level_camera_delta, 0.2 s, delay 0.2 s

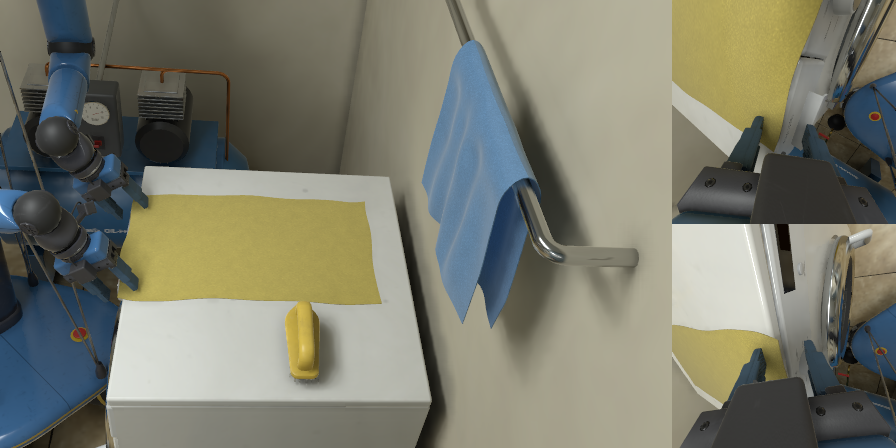R -276 1110 940, 52 85 6, -85 52 -9, 52. L -296 1111 1162, 53 84 12, -84 54 -10, 53. Camera 1109, 8 69 72, 99 -12 0

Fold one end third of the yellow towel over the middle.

R506496500501500486491 L510500501503500488490
